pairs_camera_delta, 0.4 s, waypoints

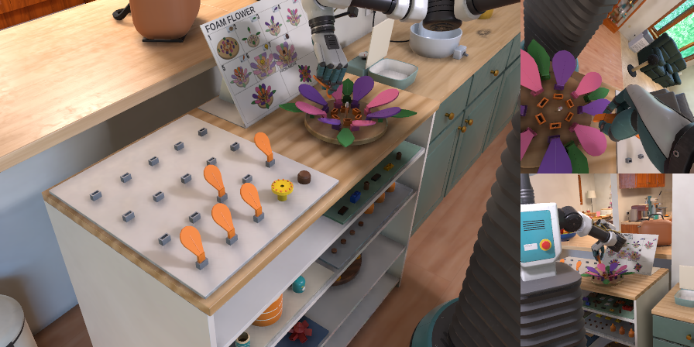R 176 -223 1369, -15 80 58, 43 58 -69, 3, tips 15 33 123, 16 59 125, 6 45 63, -10 43 56, -22 42 51. Base. Camera 774, -2 -81 -59

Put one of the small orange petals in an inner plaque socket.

position x=+27 y=+24 z=+47 rotation rx=+0.2 ry=-5.1 rz=-5.3 grip=-3 thumb thumb_x=+2 thumb_y=+16 thumb_z=-5 index index_x=+3 index_y=-15 index_z=-6 middle middle_x=+0 middle_y=+0 middle_z=+0 ring ring_x=+0 ring_y=+0 ring_z=+0 little little_x=+0 little_y=+0 little_z=+0 | base forward=+1 left=+1 turn_left=+0.0
